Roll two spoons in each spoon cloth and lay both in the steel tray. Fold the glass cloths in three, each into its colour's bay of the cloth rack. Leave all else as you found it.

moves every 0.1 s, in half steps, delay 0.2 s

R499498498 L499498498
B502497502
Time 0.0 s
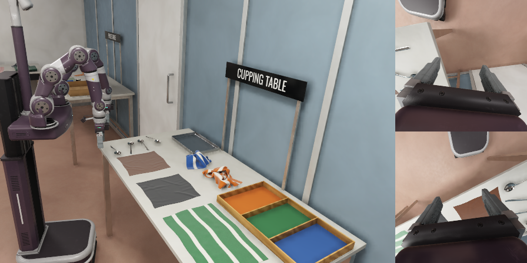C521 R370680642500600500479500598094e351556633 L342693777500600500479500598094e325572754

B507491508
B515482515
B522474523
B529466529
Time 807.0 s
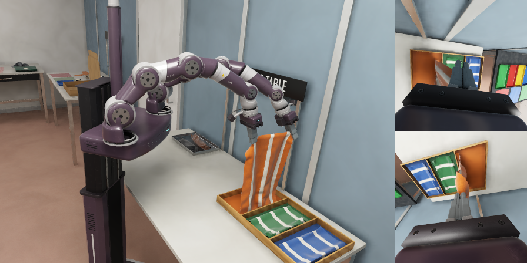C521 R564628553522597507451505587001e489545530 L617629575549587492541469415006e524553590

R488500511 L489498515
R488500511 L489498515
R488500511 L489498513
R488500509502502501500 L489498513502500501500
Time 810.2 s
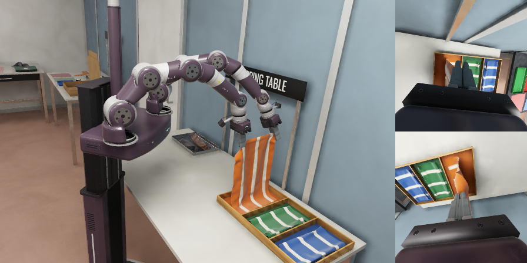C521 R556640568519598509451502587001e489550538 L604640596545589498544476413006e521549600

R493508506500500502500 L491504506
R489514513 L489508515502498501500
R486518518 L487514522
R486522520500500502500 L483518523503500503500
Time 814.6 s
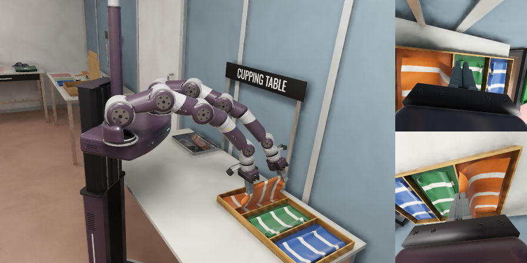C521 R567689547520598506451505587001e503589530 L616688576549587493542469415006e532596590

L498498499
hold
R496500499 L496500501
R496504499 L496502501
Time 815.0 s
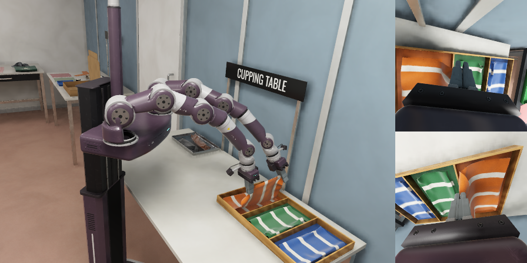C521 R567689547520598506451505587001e503589530 L616688576550587493542469415006e532597590

R494508501 L494506501
R493512504 L494510501
R493516504 L493514504
R493514506 L493514504
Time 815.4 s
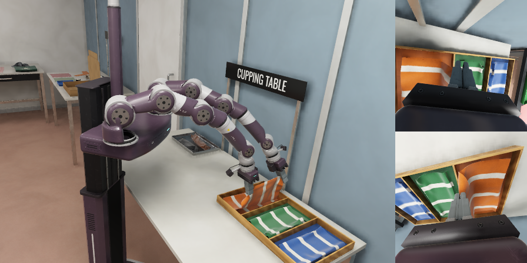C521 R567691548520598506451505587001e503590531 L616690577550587493542469415006e532598590

R492514510 L492514508
R487514515 L488516517502500501500
R486514518 L484516520
R484516518 L484514520502500501500
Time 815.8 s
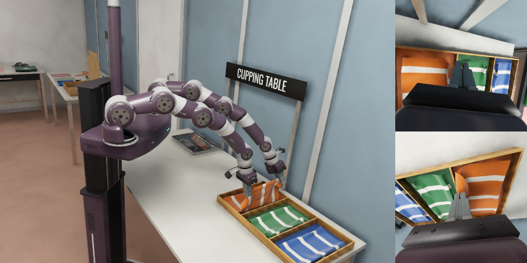C521 R565695550520598506451505587001e502593533 L615694579549587493542470414006e532601591

R484516518 L485514522502500501500
R484516518502500501500 L485516522503500503500
R486516518 L484516520
R486516520 L486514520502498501500
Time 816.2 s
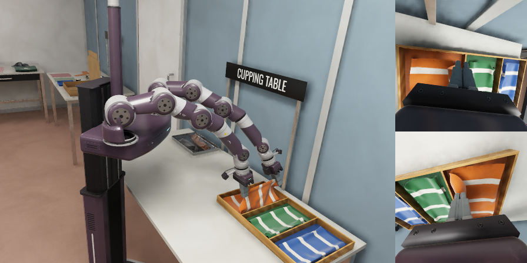C521 R563699555519598506451504587001e501596535 L612698584547588495542472414006e531602593

R484514520 L486514520502498501500
R484514520500500502500 L484516520502500501500
R484514520 L485514522502500501500
R484514520 L487514522503500503500
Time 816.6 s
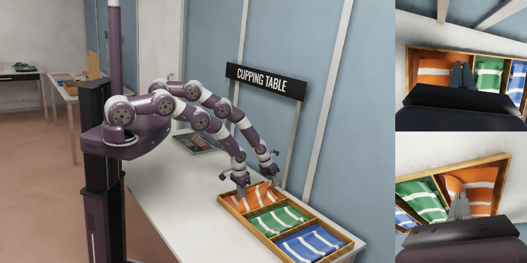C521 R560703560518598507450503587001e500600538 L609702589546589496543474414006e531604595

R484516520502500500500 L484516520
R484516520 L485514522502498501500
R486514518500500502500 L486512520
R489510513 L489508515500500502500
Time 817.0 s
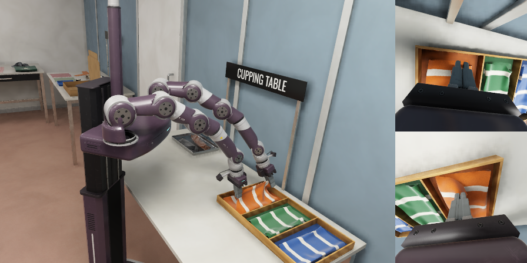C521 R557707565518598507451503587001e499604540 L606706594544590498544476414006e531605598

R488508511 L489508515
R491508512500500502500 L489506515502500501500
R489508513 L491506512
R489506513 L491506512502500501500
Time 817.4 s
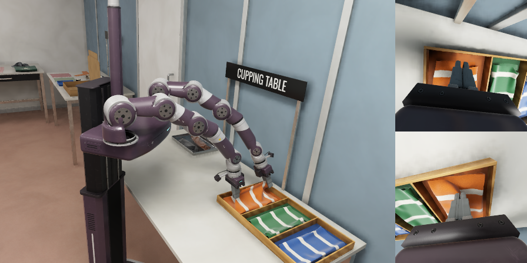C521 R555709568516598507450502587001e497607542 L604709597543590499545477413005e531606600

R488506511 L490506511
R492504508500500502500 L492504508
hold
R496498499
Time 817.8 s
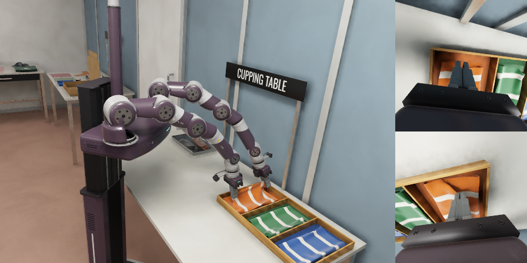C521 R554711571516598507450501587001e496609544 L603711600543590499545478413006e530607601

hold
hold
R498498499
hold
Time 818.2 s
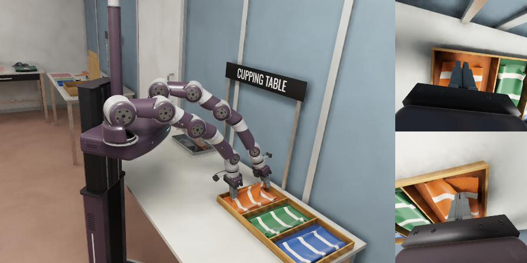C521 R554711571516598508450501587001e496609544 L603711600543590500545478413006e530607601

hold
hold
R499500496
R503502495
R507500494
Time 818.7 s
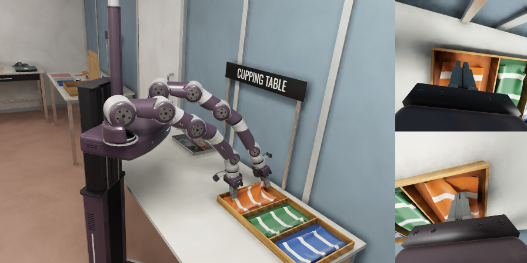C521 R554711571516598508450501587001e496610543 L603711600543590500545478413006e530607601

R509496494
R507496494
R509496494 L496498499
R509496494
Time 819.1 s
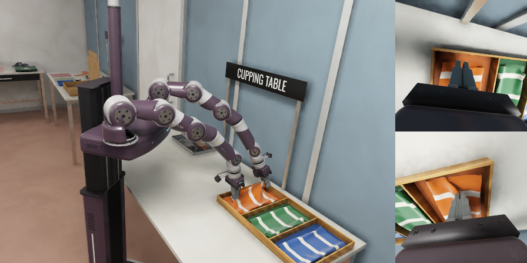C521 R556712570515599507450501587001e497613542 L603711600543590499545478413006e530607601

R509494496500500498500
R511498495
R511502493
R505500495
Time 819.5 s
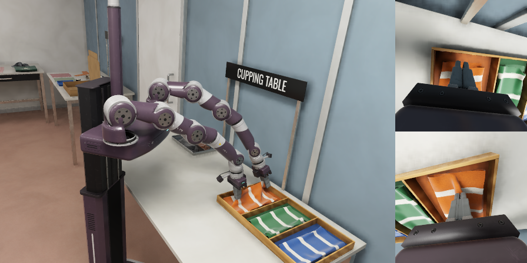C521 R560712569515599507450502587001e497617541 L603711600543590499545478413006e530607601

hold
hold
hold
hold
hold
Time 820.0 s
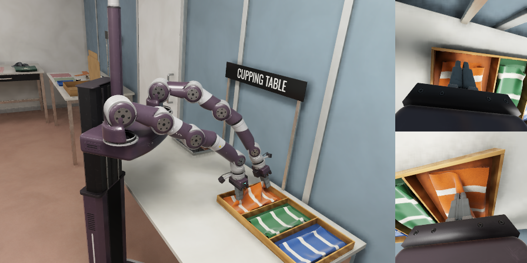C521 R560712569516598507450502587001e496620541 L603711600543590499545478413006e530607601

R495496497
hold
hold
R500498498503502493500
R501498496505502485500
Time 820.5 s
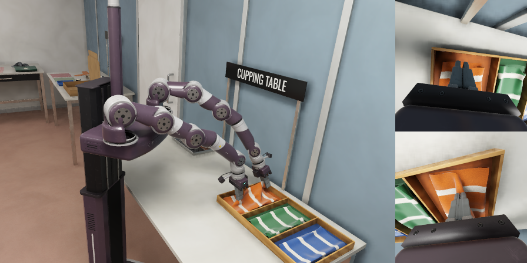C521 R560712569516598507450502587001e496619541 L603711600543590499545478413006e530607601

R503498495506500482500
R503498495507500484500
R505500495507500484500
R507500496505500486500
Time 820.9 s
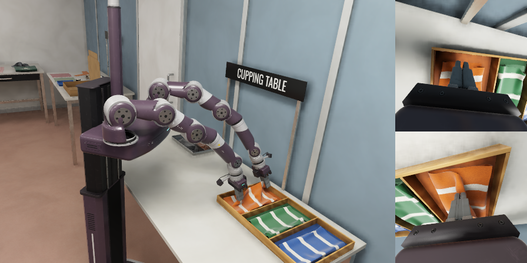C521 R562712568527596511451504587001e496613540 L603711600543590499545478413006e530607601

R509500496505500486500
R509502496505502486500
R509504494504502489500
R511506493502500489500
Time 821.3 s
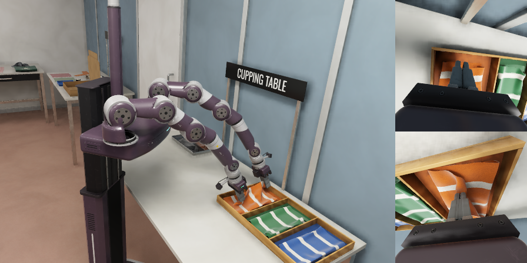C521 R564713567537592515452505587001e496612539 L603711600543590499545478413006e530607601

R511508493502500491500
R509506494504500491500
R505504497
R501502498
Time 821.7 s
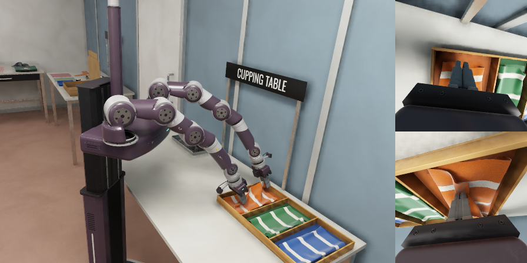C521 R567715566543588517452507587001e495616538 L603711600543590499545478413006e530607601

hold
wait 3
R498498499
hold
R498498499
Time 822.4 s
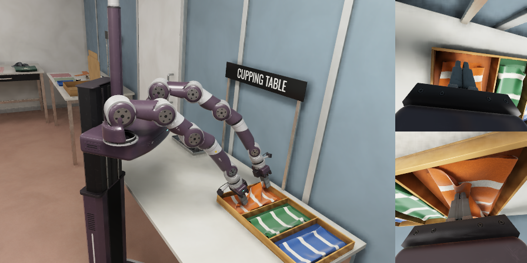C521 R567716566544588517452507587001e495617538 L603711600543590499545478413006e530607601

hold
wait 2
R498502499 L496498501
R496504499498500500500 L496500501500500502500
R496504499499500502500 L494500501
